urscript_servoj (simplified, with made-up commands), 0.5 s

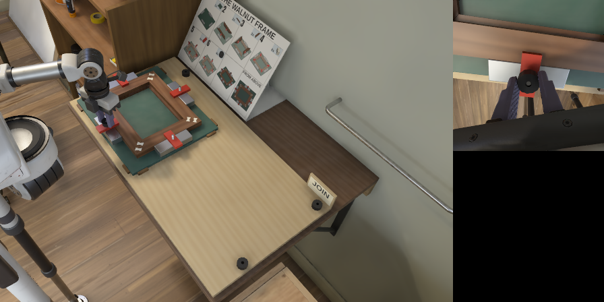R joints -111 87 85 134 88 96 133, 487 238 79, 0 0 -100, 39 -92 0, 27. Torso joints 690. Base. Camera 260 -658 1028, 39 49 -78, 82 -58 5
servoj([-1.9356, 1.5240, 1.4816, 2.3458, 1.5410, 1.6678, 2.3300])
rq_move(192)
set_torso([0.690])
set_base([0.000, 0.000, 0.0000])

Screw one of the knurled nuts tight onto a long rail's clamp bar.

servoj([-1.9299, 1.5144, 1.4777, 2.3439, 1.5457, 1.6836, 2.8784])
rq_move(169)
set_base([0.000, 0.000, 0.0001])
